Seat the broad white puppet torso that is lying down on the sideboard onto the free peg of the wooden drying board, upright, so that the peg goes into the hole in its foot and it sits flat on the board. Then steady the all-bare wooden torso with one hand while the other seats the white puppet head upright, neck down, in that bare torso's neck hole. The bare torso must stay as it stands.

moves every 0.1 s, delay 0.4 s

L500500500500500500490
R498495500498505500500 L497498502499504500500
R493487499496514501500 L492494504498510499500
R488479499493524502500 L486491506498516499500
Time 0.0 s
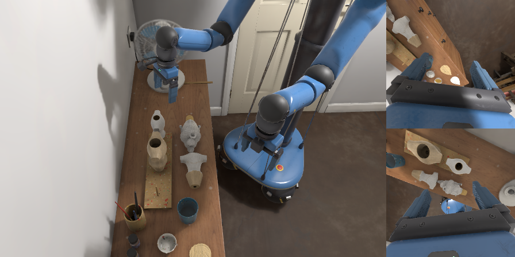C552 R476707454491599488443505582094e531680515 L555704380500600500574500432094e606671436

R485473500490531502500 L480489509497522498500
R484468501488535501500 L477487512496527497500
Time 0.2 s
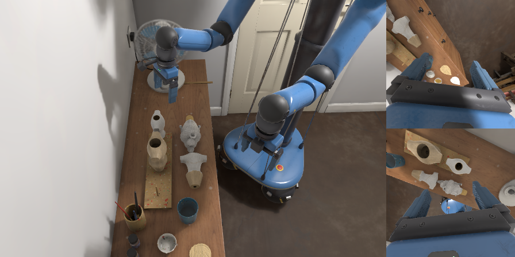C552 R476707454491599488443505582094e531680515 L555705380500600500574500432094e606671436

R484466501486536500500 L475485513496529497500
R485466502485536499500 L475484514496530497500
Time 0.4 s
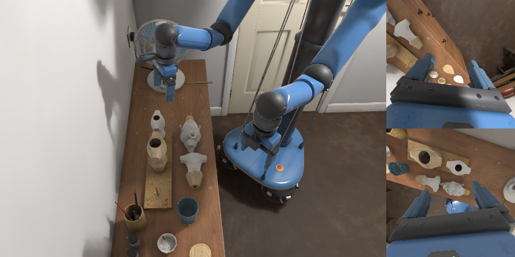C552 R475704454489599486452507587094e531680515 L553704381500600499569499427084e605671437

R485466503484536498500 L475483515496530496500
R486466503483535498500 L475484516496530496500
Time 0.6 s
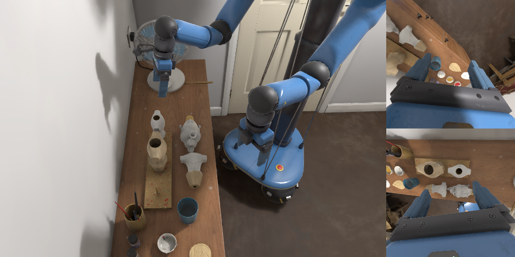C552 R470697454483597481480515597094e530679515 L547701383502600496551495414084e602669438

R487465504482535497500 L476483517496530496500
R488465505481534496500 L477483518496530495500
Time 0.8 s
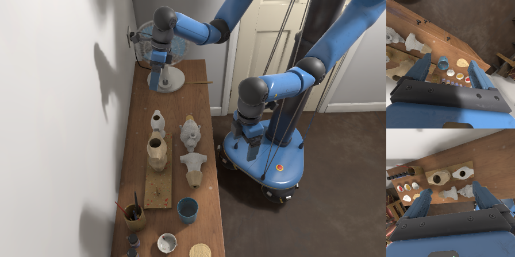C552 R468691454478595477500523597094e528678515 L543698386503600493536492407084e598666440

R488465506480534496500 L477482518496530494500
R489465508480533495500 L477483520496529494500
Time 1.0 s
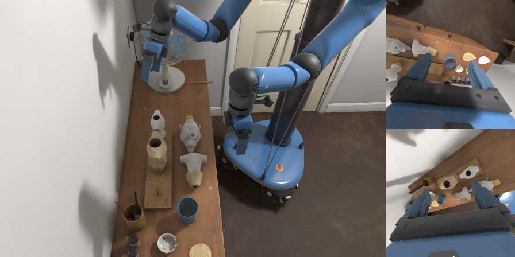C552 R464683455473592473527535590094e527677515 L538695389504599489513489401084e594664442

R490465508479532495500 L477482521496529494500
R492464509477531494500 L478482521497530493500
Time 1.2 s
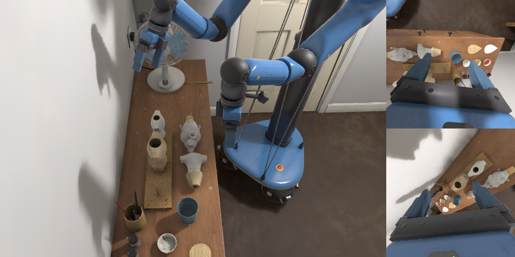C552 R461674456465588467555547569094e525675516 L531690393504599484484485402084e591661445

R493465510476530494500 L479481522497530493500
R493465511475529493500 L479481523496529493500
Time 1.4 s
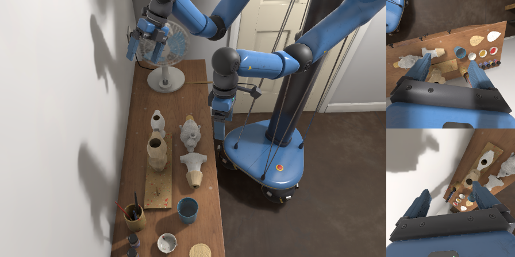C552 R458666457459584464571554544094e524674516 L526686397505598480461484409084e587658447

R494465511474529492500 L480481524496529493500
R495465512473528492500 L481482523496528492500
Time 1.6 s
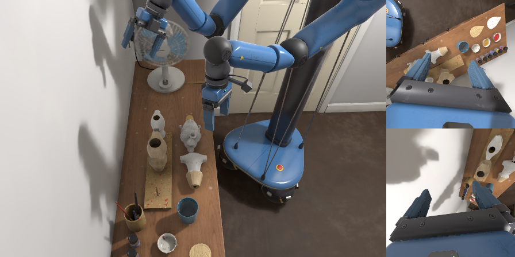C552 R456658459453579461581556516094e522673516 L520682402505597477441484421084e584656451

R496466513473526492500 L483483522496526492500
R497468512474523493500 L486485520497523493500
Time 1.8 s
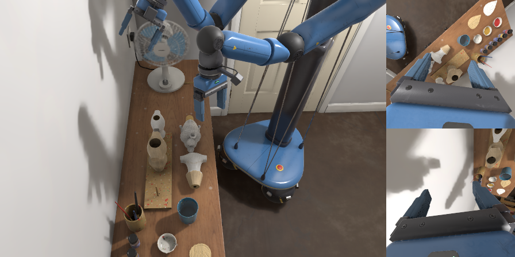C552 R455652461449575458584554494094e521672516 L517679406504597474427485433084e581652454

R499472511477520493500 L489487517497519495500
R500478509481515494500 L491489513498514496500
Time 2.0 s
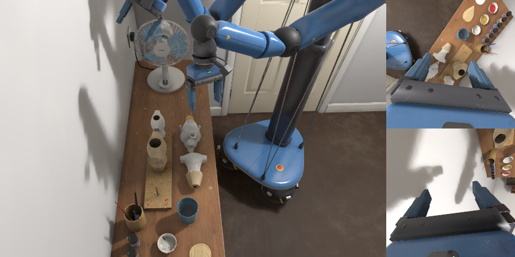C552 R453645463444570456583545466094e520671517 L512675411504595470414488451084e578650458

R500484506485511496500 L493492510499511497500
R500490504491507498500 L496495506499507498500
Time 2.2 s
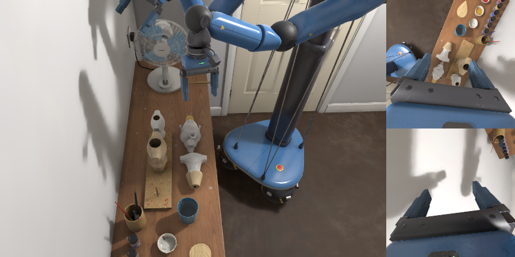C552 R452635467438563453573526437094e518669517 L507671417503594466404494474084e575647461

hold
hold
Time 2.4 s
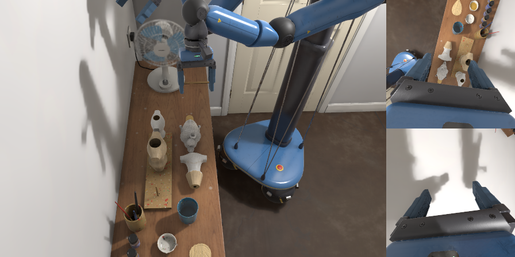C552 R452629469434558452564511424094e517668517 L505668421502593464401497488084e574645464

L501500500
R501501500 L501501500
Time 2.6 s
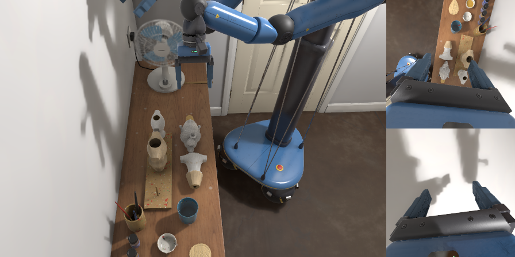C552 R452627470432555451559501419094e516668518 L504666422501593463400499495084e573644465

R501503500e500503500 L501503500e500503500
R501506500e500507500 L500506501e500507500
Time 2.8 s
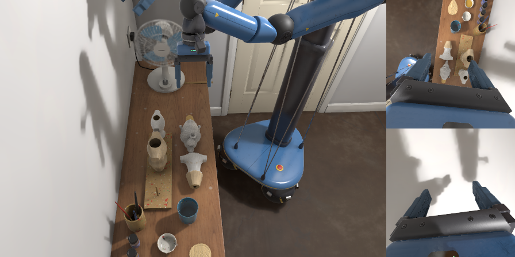C552 R452626470431554452558500418094e516668518 L503666423501593463400500496084e573644466

R500510500e499510500 L500510501e500510500
R500513500e499513500 L500513500e500513500
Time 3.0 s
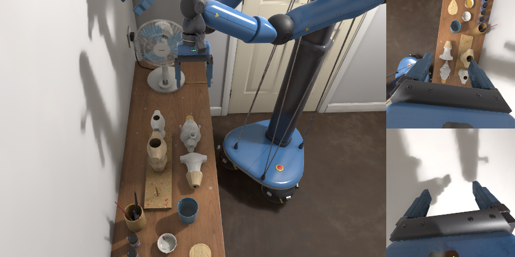C552 R451626470431554452558500418094e516668518 L503666423501593463400500496084e573644466

R500516500e499516500 L500516500e500516500
R500518500e499519500 L500519500e500519500
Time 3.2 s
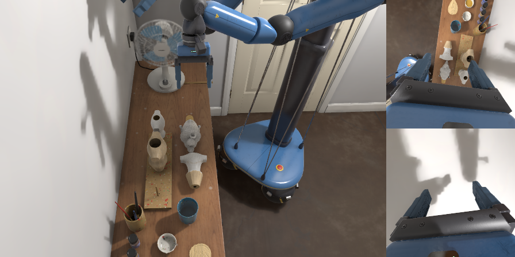C552 R452627470431554452558500418094e517668518 L504667423501593463400500496084e573644466

R500521500e500521501 L500521500e500521500
R500524500e501524502 L501524500e501523500
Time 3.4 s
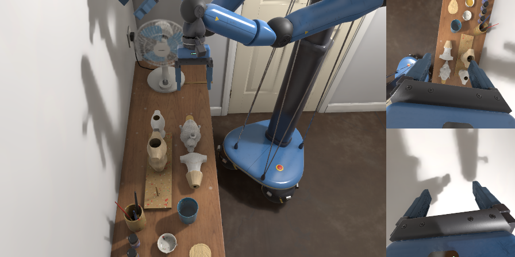C552 R452630470431554452558500418094e517671518 L504670423501593463400500496084e573647466

R501524501e502524502 L501524500e501523500
R501522501e501522501 L500522500e500521500
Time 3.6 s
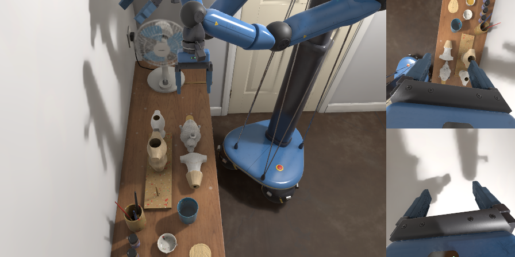C552 R452634470431554452558500418094e517674518 L503674423501593463400500496084e573650466

R500519500e500520500 L500519500e500520500
R500519500e499519500 L500519500e500520500
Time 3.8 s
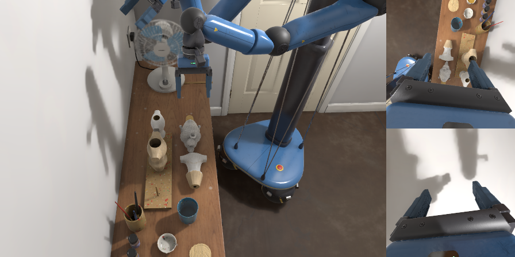C552 R451639470431554452558500418094e517679518 L503679423501593463400500496084e573655466

R500519500e499519500 L500519500e500520500
R501520500e500520500 L501520500e500520500
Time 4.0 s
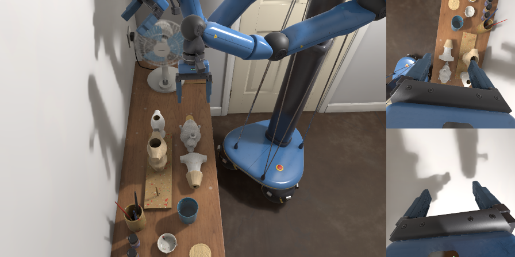C552 R452644470431554452558500418094e517684518 L503685423501593463400500496084e573660466

R501518500e500519500 L501518501e500519500
R501519500e500519500 L500519501e500519500
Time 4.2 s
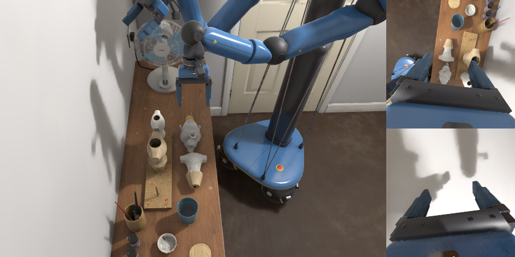C552 R452649470431554452558500418094e517689518 L503689423501593463400500496084e573665466

R500519500e499520500 L500519500e500519500
R500520500e500521500 L501521500e500521500
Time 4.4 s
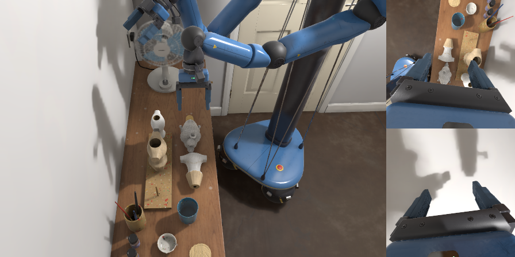C552 R451653470431554452558500418094e517693518 L503693423501593463400500496084e573669466

R500520500e500520500 L500520500e500520500
R500519500e500520500 L500519500e500519500
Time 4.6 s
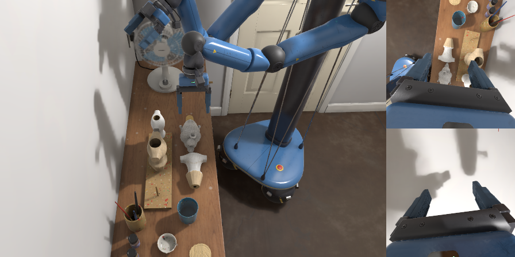C552 R452658470431554452558500418094e517698518 L503698423501593463400500496084e573674466

R501518501e499519500 L500518500e500519500
R501520501e500521501 L501520500e500521500
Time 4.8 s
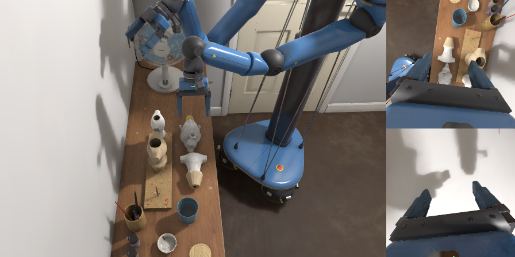C552 R452661470431554452558500418094e517702518 L503701423501593463400500496084e573678466

R500520500e500521501 L501520500e500521500
R500519500e500520500 L500519500e500520500
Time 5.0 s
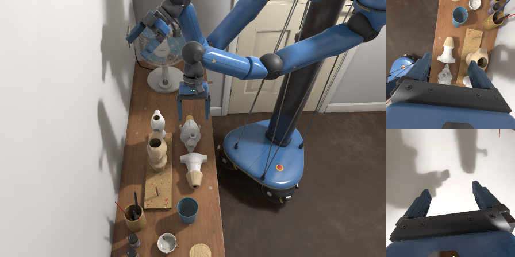C552 R452667470431554452558500418094e517707518 L503707423501593463400500496084e573683466

R500519500e499520500 L500519500e500519500
R501519500e499520500 L500519501e500520500
